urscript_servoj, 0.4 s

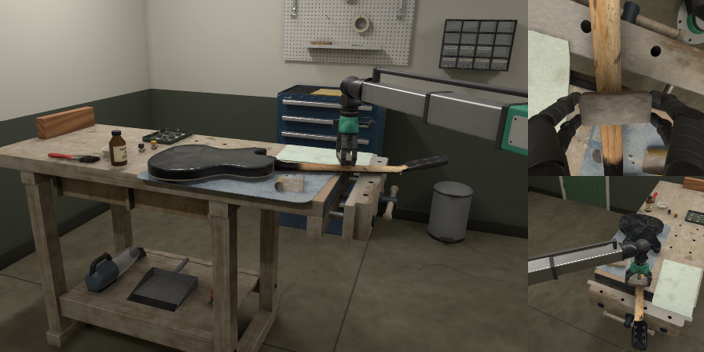R joints 92 210 270 0 -90 -156, 17 -959 64, 0 0 -100, 44 90 0, 95, tips 18 -56 147, 18 54 147, -18 55 147, -18 -57 147. Torso joints 880. Camera 913 279 508, -40 -86 -33, -91 42 1
servoj([1.6061, 0.210, 0.270, 0.0041, -1.5719, -2.7212])
rq_move(63)
set_thumb([0.018, -0.056, 0.147])
set_index([0.018, 0.054, 0.147])
set_middle([-0.018, 0.055, 0.147])
set_ring([-0.018, -0.057, 0.147])
set_torso([0.880])

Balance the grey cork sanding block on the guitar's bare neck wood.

servoj([1.6280, 0.212, 0.272, -0.0042, -1.5744, -2.7518])
rq_move(93)
set_thumb([0.018, -0.048, 0.148])
set_index([0.018, 0.039, 0.148])
set_middle([-0.018, 0.042, 0.148])
set_ring([-0.018, -0.042, 0.148])
